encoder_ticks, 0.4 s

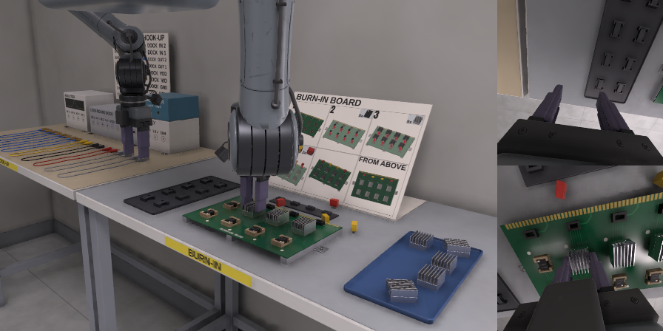R joints -1 1 -46 93 15 -92 32, 319 16 44, 0 0 -100, 0 -100 0, 33. L joints 76 80 -122 126 -51 -27 -53, 240 371 123, 0 0 -100, 0 -100 0, 60. Torso joints 629. Base. Camera -408 -631 403, 71 65 -26, 68 -74 1
2041,2062,1520,3109,2215,999,2411,33,2911,2959,655,3480,1471,1741,1442,60,629,0,0,2048

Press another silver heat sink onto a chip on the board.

2041,2062,1520,3109,2214,999,2410,46,2911,2959,655,3480,1471,1741,1442,60,629,0,0,2048
